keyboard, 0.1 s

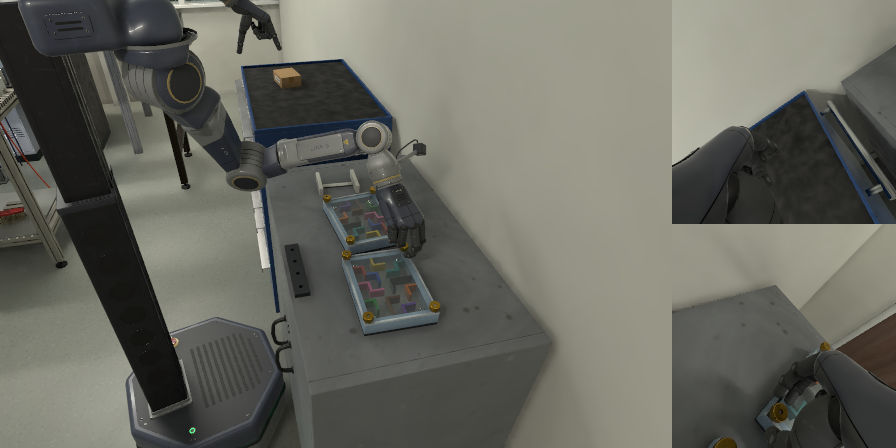R 147 593 718, 0 100 0, 49 0 -87, 30, tips 15 24 125, 24 70 126, 6 69 125, -10 41 66, -21 39 60. L -222 341 1310, 0 100 0, -94 0 -33, 71, tips 15 12 123, 15 -104 124, 6 -44 74, -10 -41 66, -21 -39 60. Base. Camera 643, 0 60 80, 100 0 0

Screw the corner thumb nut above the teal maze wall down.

R> d1 f1 q9 L> x1
